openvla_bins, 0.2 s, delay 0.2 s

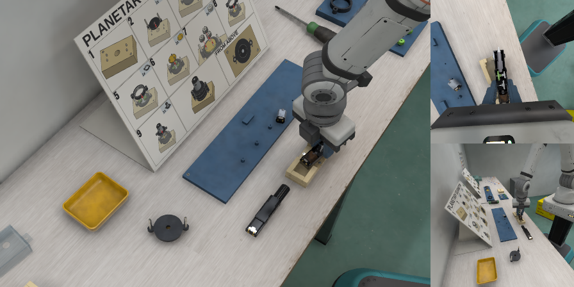R 204 5 1133, 14 49 86, 64 62 -46, 23. Base. Camera 955, 3 -59 -81

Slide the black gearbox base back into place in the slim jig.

123 130 127 121 113 121 47 128 128 128
